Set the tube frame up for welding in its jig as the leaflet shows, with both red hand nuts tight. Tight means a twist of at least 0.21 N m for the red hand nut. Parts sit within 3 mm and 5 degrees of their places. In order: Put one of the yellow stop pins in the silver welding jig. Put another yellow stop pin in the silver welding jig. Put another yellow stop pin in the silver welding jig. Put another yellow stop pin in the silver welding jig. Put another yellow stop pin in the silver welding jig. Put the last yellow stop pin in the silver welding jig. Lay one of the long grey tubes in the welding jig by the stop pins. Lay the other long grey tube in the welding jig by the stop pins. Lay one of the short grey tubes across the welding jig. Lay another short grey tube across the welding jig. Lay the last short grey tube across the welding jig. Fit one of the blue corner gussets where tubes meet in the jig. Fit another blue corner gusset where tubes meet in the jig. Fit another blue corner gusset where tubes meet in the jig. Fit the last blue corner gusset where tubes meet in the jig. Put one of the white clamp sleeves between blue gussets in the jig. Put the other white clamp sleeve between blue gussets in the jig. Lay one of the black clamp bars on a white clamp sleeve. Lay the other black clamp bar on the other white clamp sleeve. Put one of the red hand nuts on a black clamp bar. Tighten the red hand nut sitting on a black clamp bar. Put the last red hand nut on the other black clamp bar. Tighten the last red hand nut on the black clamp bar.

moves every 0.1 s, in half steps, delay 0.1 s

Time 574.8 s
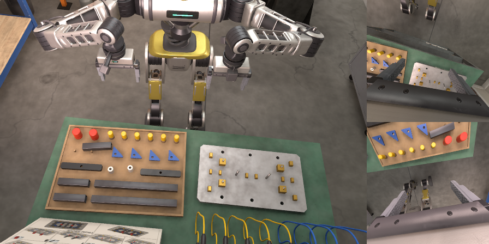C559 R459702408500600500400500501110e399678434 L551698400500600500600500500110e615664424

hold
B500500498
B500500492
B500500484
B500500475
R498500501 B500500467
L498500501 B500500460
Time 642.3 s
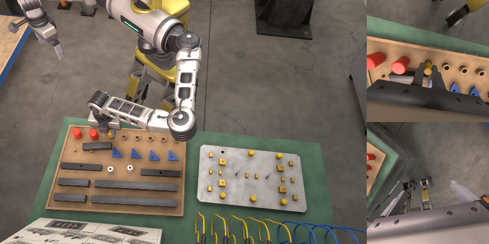C559 R388707447500600500425500566110e360685505 L445751379500600500600500491019e512688355

L531420486500498500500
L561434475500492500500
L587462465502488499500
L603486460502488499500
L607500459499488498500
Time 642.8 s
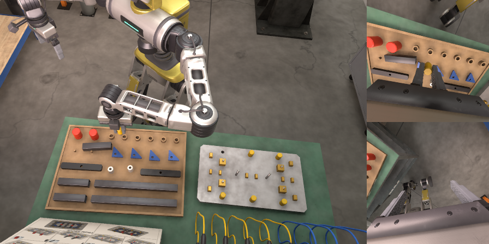C559 R388707447500600500425500566110e360685505 L460736373499600500600501497019e527681355

L606504463499490498500
L606504465
L608502469
L610500470499504498500
L611498474499506498500
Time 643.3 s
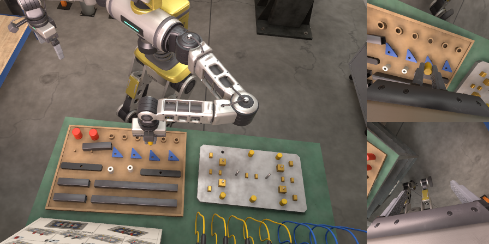C559 R388707447500600500425500566110e360685505 L489737363499600500600501502019e558682367

L612500476500508500500
L613500486500508500500e580502590
L611500495499506498500e569506594
Re501494502 L607498502499504498500e557508597
L609496508500504500500e546504601
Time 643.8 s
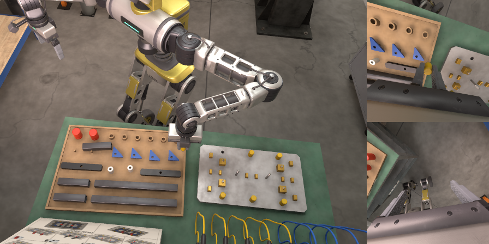C559 R388707447500600500425500566110e360685505 L522736359499600500600501496019e584682396

L610496516500504500500e539504607
L610500525499504498500e532502611
L606512524499506498500e519502601
L598526518e512500586
Re501504497 L573546511e504504555
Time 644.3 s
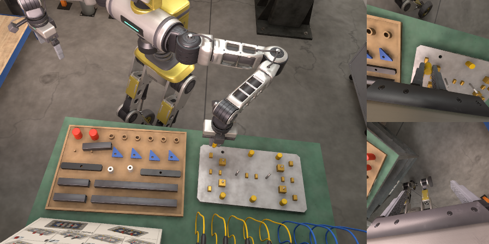C559 R388707447500600500425500566110e360684505 L548738364499600500600501492019e592683419

L545558509502502499500e501506529
L520548502e501500510
L506530498e499504496
L499516498
L500512500
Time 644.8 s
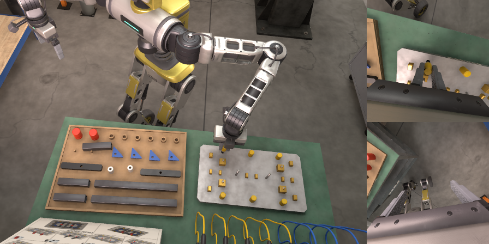C559 R388707447500600500425500566110e360684505 L556749365499600500600501491019e592684427

hold
hold
hold
L499502498
L499506498497500499500
L498508501
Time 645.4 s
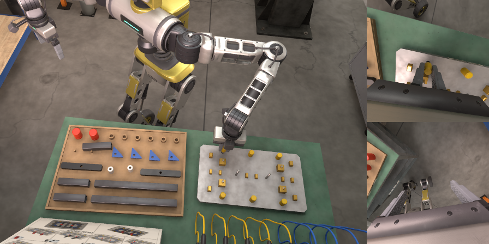C559 R388707447500600500425500566110e360684505 L556751365499600500600501491019e592684426

L498508501
L500508500
L500512500
L499496498
hold
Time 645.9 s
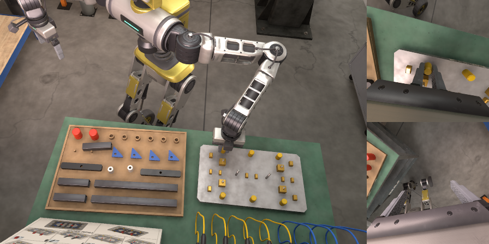C559 R388707447500600500425500566110e360684505 L556753365500600500600500491019e592684426

hold
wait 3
L500498500
L500494500
hold
hold
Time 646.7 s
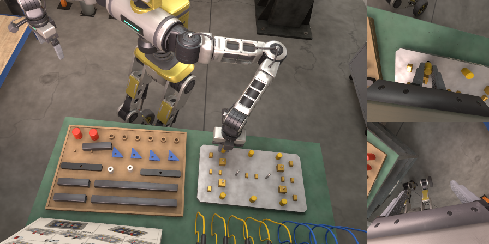C559 R388707447500600500425500566110e360684505 L556751365500600499600500491019e592684426

hold
L501502502
L501504504502500499500
L501506502
L500506500
L500508500
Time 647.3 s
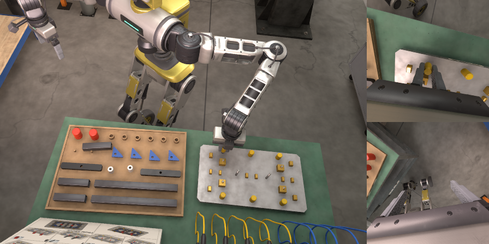C559 R388707447500600500425500566110e360684505 L556752365500600500600500491019e592683426

L500510500
L500510500
L500508500
L500508500
L502508499
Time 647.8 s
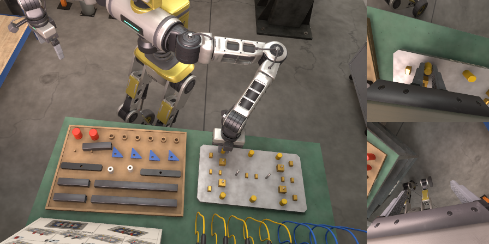C559 R388707447500600500425500566110e360684505 L556754365500600500600500491019e592683426

L502506499
hold
hold
L500500500
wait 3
L500500500500500500514
L500500500500500500510
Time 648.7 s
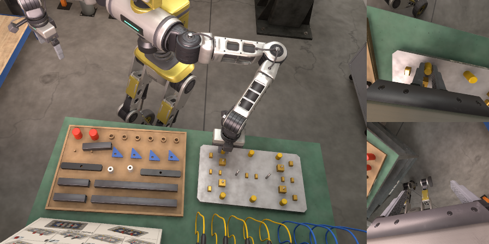C559 R388707447500600500425500566110e360684505 L556755365500600500600500491019e592683425

hold
hold
L500494500
L500478500
L497462499500498500500
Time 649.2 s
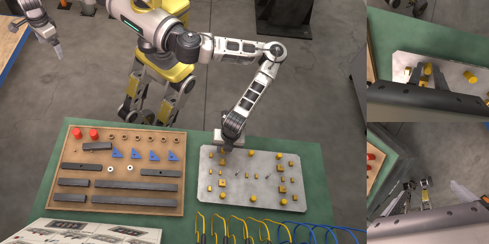C559 R388707447500600500425500566110e360684505 L556754365500600500600500491029e592683425

L487448493500496500500
L476446489500488500505e499502482
L464458484500476500500
L456470480500466500497
L446478475500462500500
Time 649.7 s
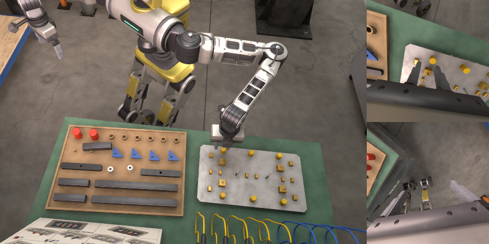C559 R388707447500600500425500566110e360684505 L552742363500600500600500500034e592683423

L438484469500462500500
L436488468500464500500
L436490468501464502500e478506427
L439492471501462502500
L441492472500462500504
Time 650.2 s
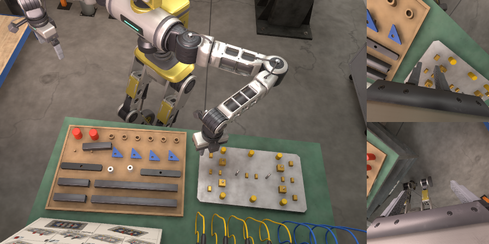C559 R388707447500600500425500566110e360684505 L534738354500600500593500537031e587682401

L441492472500462500500
L441492470500462500500
L442492470500462500500
L441494470498462501500
L439494471498462501500
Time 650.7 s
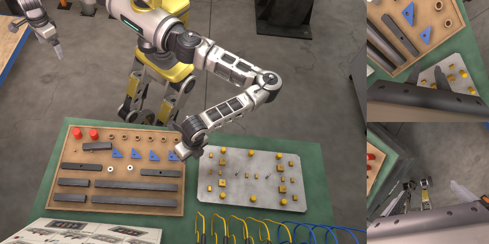C559 R388707447500600500425500566110e360684505 L520736348501600501576499565035e579681387

L438496469500464500503
L439494466500464500500
L439492466498462501500
L437492467498462501500
L438492469501462502505
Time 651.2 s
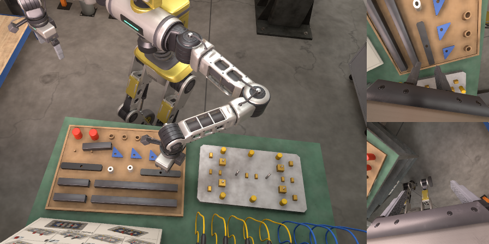C559 R388707447500600500425500566110e360684505 L502734338501600500546500589035e563680370

L441492470501464502500
L443492472498464501500
L442492470498464501500
L446492473500468500500e446488475
L458492479500476500500
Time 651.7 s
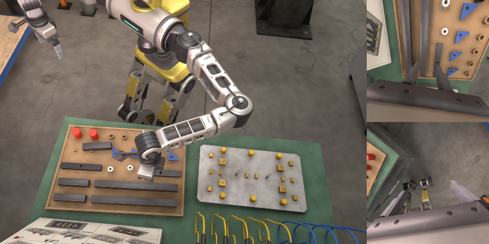C559 R388707447500600500425500566110e360684505 L487732331500600500517500599040e552679363

L475494487498484501500
L489498493498492501500
hold
L500500500
hold
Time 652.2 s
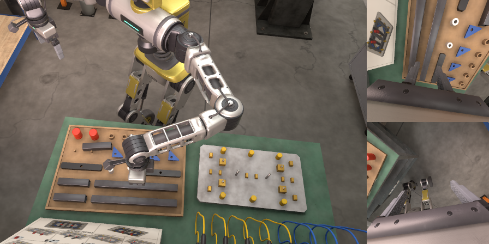C559 R388707447500600500425500566110e360684505 L481731328500600500504500600040e545678360

L500508500
L500528500
L499548503
L497562503
L496568501
L500570500
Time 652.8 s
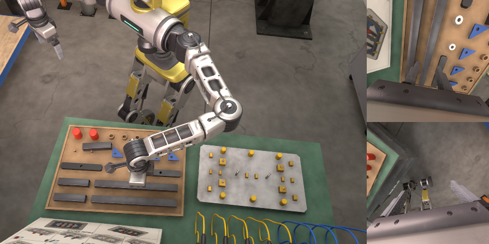C559 R388707447500600500425500566110e360684505 L480742329500600500504500600040e545681360

L502566499
L503556501
L503544501
L502528499
L500514500
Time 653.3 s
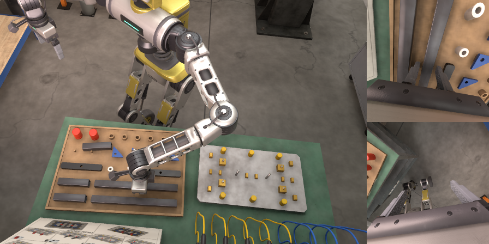C559 R388707447500600500425500566110e360684505 L481756329500600500504500600040e544685359

L500506500
hold
hold
L500498500500500500460
hold
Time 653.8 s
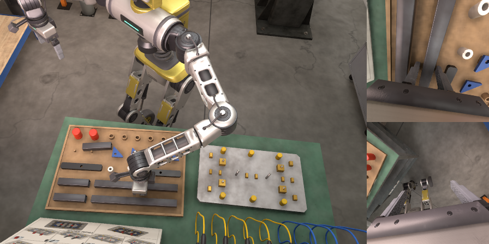C559 R388707447500600500425500566110e360684505 L481758329500600500504500600040e543686359

hold
hold
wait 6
L499480498
L499458498
L505436503
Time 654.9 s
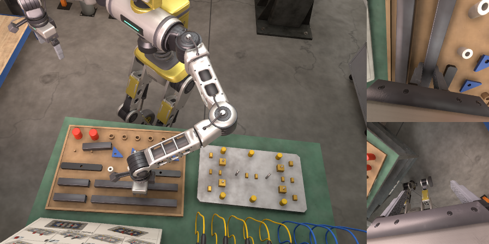C559 R388707446500600500425500566110e360684505 L481756328500600500504500600025e544685359

L519426509
L549432516
L576446523500502500500
L594468525
L600484526
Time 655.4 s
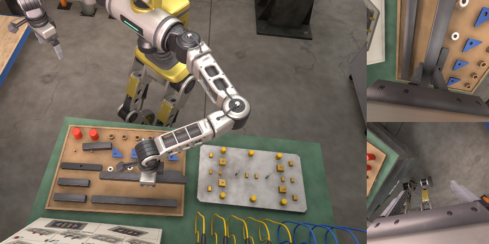C559 R388707447500600500425500566110e360684505 L493740332500600499505501600025e559681367

L604496526
L605500528502502499500
L603498529
Re502500499 L603496529e562504579
L604496526e557508583
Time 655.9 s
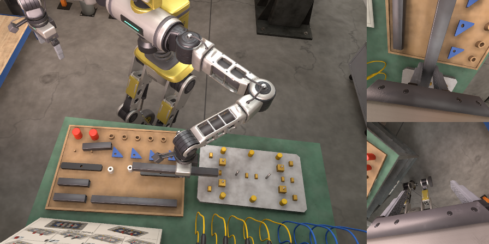C559 R388707447500600500425500566110e360684505 L518739338500600500506500600025e575681382

L604498526501502502500
L604498526
L604498526
L606498526e526504578
L606496526499500498500e521506575
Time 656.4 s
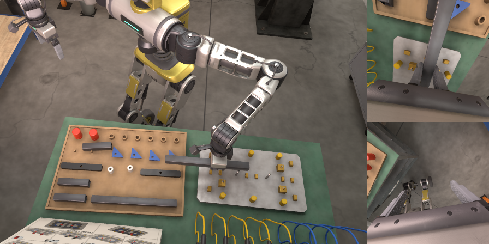C559 R388707447500600500425500566110e360684505 L546739345500600500508500600025e588681404

L603496527e514504567
L599496528500502500500
L601500528
L601504528
L589516525e502508539
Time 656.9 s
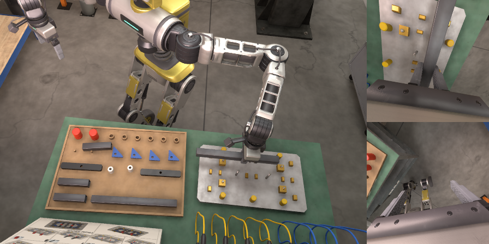C559 R388707447500600500425500566110e360684505 L574739352500600500509500600025e592682422

L569526520
L539526511
L514520504
L502512499
L499508498
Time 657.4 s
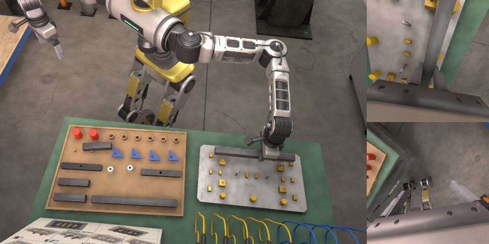C559 R388707447500600500425500566110e360684506 L589745356500600500509500600025e592683428

L499504498
hold
hold
hold
L499498503
L501502502501502502500
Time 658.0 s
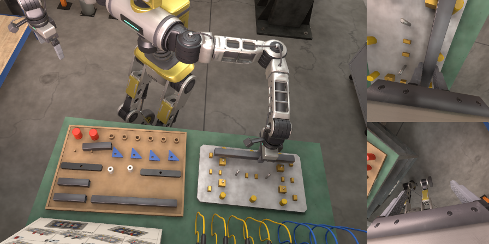C559 R388707447500600500425500566110e360684506 L590747356500600500509500600025e592683427

L501506502
L501508502
L499506503
L499504503
L501502502499500498500
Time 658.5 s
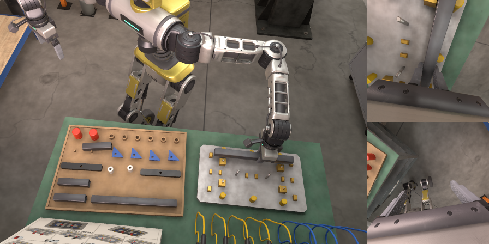C559 R388707447500600500425500566110e360684505 L590749356500600500510500600025e592684428

L501502502499500496500
L499504503
L501504502
L501502502500500500500
L498502501
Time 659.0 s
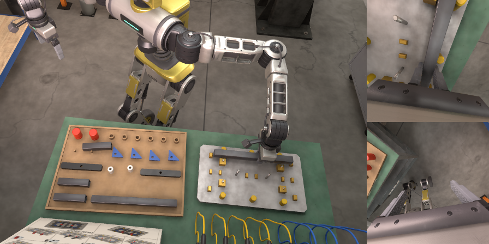C559 R388707447500600500425500566110e360684505 L590751357502600500509500600025e592684428

L496502501
L496502501
L496502501
L496502501
L496502501
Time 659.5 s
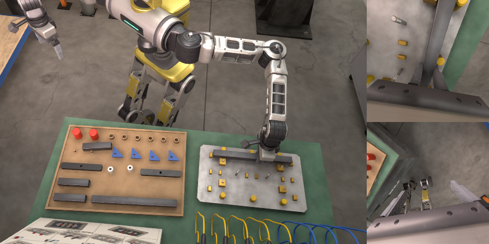C559 R388707447500600500425500566110e360684505 L589752357502600499509500600025e592684428

L498502501
L498504501
L500506500501500504500e499512498
L500506500
L500506500501500504500
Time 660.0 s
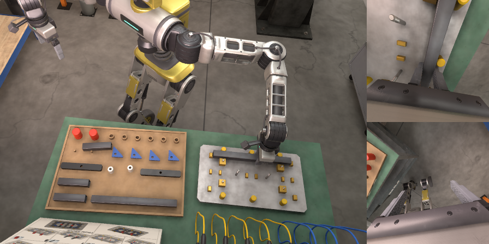C559 R388708447500600500425500566110e360684505 L589754357500600500509500600025e592685427

L500506500
L500506500
L501504502
hold
hold
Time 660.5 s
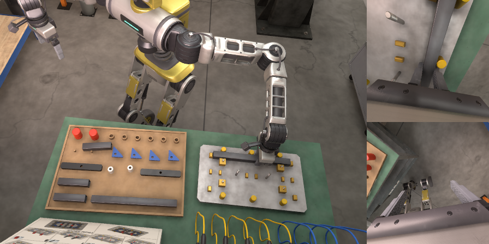C559 R388707447500600500425500566110e360684505 L589756357500600500509500600025e592686427

L498502501500500500514
L498502501500500500509
hold
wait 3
L500500500
hold
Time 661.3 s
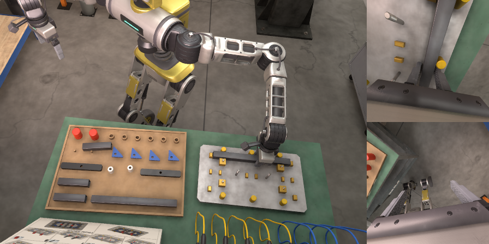C559 R388708447500600500425500566110e360684505 L589756357500600500509500600034e592686427

L500490500
L501472502
L493450498
L479436492e501486496
L452438481500500500504e500488481
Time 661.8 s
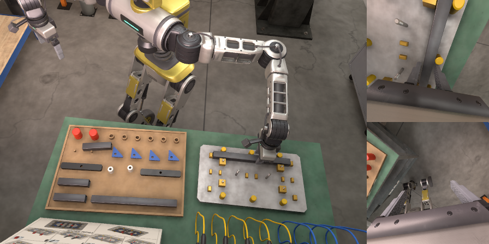C559 R388707447500600500425500566110e360684505 L587746356500600500509500600034e592683428

L422452470e498490461
L403468463e496496445
L397482459500498500500e493500435
L399488458e488500428
L397488457501498502500e482500420
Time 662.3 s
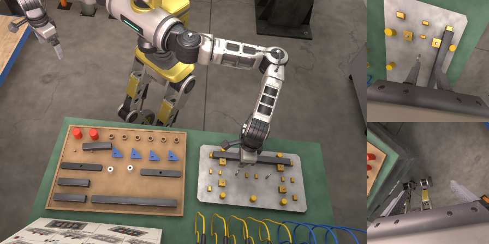C559 R388707447500600500425500566110e360684505 L563738347500600500508500600038e590682413

L395486457e477498417
L396490461e470496415
L396492461500498500500e463498415
L395490457
L397490457
